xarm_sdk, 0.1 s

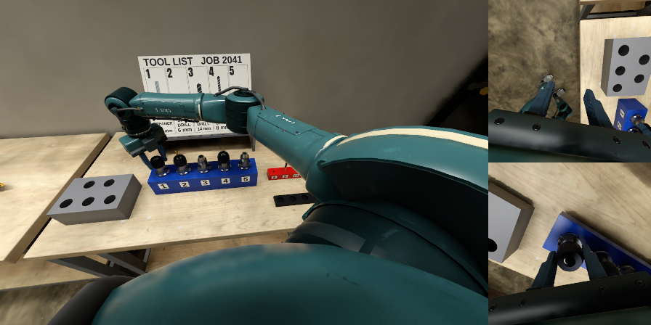R 581 -76 937, 0 0 -100, 17 -98 0, 41. L 493 266 1052, 0 0 -100, 64 -77 0, 50. Base. Head -40 46. Camera 91 -52 1333, 53 -45 -72, -64 -76 0
right.set_servo_cartesian([580.5, -76.2, 937.1, 179.8, 0.0, 10.0])
right.set_gripper_position(320)
left.set_servo_cartesian([493.1, 266.1, 1052.1, -180.0, -0.1, 40.0])
left.set_gripper_position(385)
base.move(0.0, 0.0, 0.0)
head.move(-40.1, 45.7)

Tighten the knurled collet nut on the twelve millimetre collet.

right.set_servo_cartesian([579.5, -76.6, 938.1, 179.8, -0.1, -16.1])
right.set_gripper_position(283)
left.set_servo_cartesian([492.8, 266.1, 1052.2, -180.1, -0.2, 40.0])
